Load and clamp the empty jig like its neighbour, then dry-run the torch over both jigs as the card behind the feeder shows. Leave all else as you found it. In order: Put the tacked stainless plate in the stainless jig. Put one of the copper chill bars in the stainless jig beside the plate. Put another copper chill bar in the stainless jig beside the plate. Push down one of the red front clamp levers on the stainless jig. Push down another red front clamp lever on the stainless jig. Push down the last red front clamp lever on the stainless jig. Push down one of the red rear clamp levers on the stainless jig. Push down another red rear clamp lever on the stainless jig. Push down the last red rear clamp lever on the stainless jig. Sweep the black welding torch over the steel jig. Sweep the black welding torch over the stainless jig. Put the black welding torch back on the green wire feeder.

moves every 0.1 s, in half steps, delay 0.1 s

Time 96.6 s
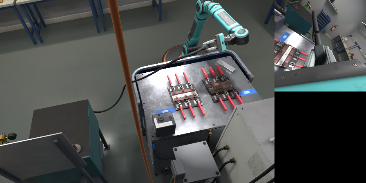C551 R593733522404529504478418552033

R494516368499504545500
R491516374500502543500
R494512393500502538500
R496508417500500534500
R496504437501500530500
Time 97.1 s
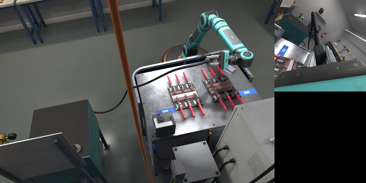C551 R592738494401505511502415552033

R496500451501498525500
R497496467501498521500
hold
hold
hold
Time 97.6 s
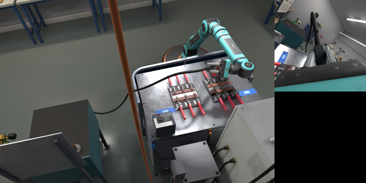C551 R591740484401495513512415552033

hold
R502490501
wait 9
R472488493499492511500
R442486481499490511500
R413486473497486510500
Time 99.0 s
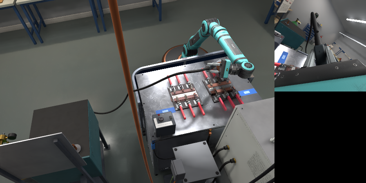C551 R590740484401494513512415552033

R400486467498484508500
R394486466498484508500
R392484465500484509500
R390486464500484509500
R390484464497484510500
